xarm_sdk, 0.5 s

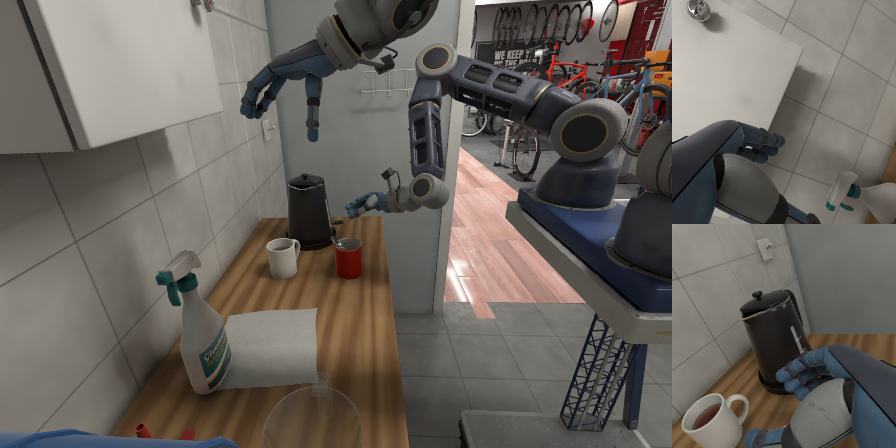R 703 -205 193, 89 16 -43, 13 -99 -9, 50, tips 12 8 104, 18 71 105, 3 71 105, -11 71 102. L 781 118 470, 36 9 -93, -89 34 -32, 81, tips 13 10 103, 18 -89 104, 3 -90 105, -11 -90 102. Camera 661 604 531, 9 -90 -42, -100 -8 -5
right.set_servo_cartesian([703.4, -205.1, 192.8, -167.9, -64.0, -3.3])
right.set_gripper_position(529)
right.move_thumb(12.1, 8.1, 104.0)
right.move_index(17.7, 70.8, 105.1)
right.move_middle(3.0, 71.0, 105.3)
right.move_ring(-10.8, 71.0, 101.8)
left.set_servo_cartesian([780.9, 117.7, 469.6, -161.2, 11.6, -106.8])
left.set_gripper_position(850)
left.move_thumb(12.6, 10.3, 103.3)
left.move_index(17.7, -89.0, 104.3)
left.move_middle(3.4, -89.5, 105.3)
left.move_ring(-10.6, -90.1, 102.1)

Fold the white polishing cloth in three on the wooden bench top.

right.set_servo_cartesian([703.6, -204.9, 192.7, -167.9, -64.1, -3.3])
right.set_gripper_position(532)
right.move_thumb(12.2, 7.8, 104.0)
right.move_index(17.8, 71.0, 105.1)
right.move_middle(3.0, 71.2, 105.3)
right.move_ring(-11.0, 70.5, 101.8)
left.set_servo_cartesian([858.6, 124.4, 405.2, -158.4, 7.7, -99.3])
